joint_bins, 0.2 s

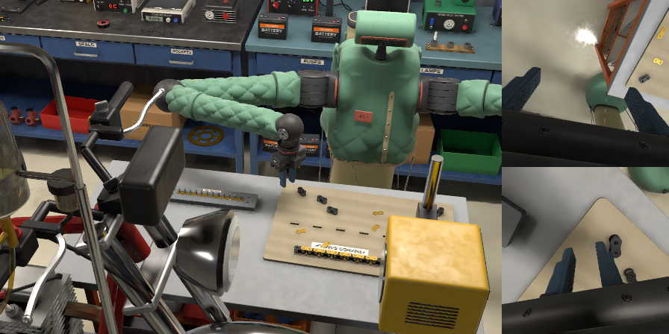R joints 108 68 -93 133 -76 95 19, 542 -295 70, 0 0 -100, -73 69 0, 28. L joints 115 66 -83 106 110 -115 45, 647 426 279, 0 0 -100, 0 -100 0, 110. Torso joints 484. Base. Camera 2142 -201 1342, -79 -11 -60, -12 99 -1

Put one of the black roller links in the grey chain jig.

128 119 126 132 128 125 158 64 129 128 128 127 128 127 128 255 126 128 128 128
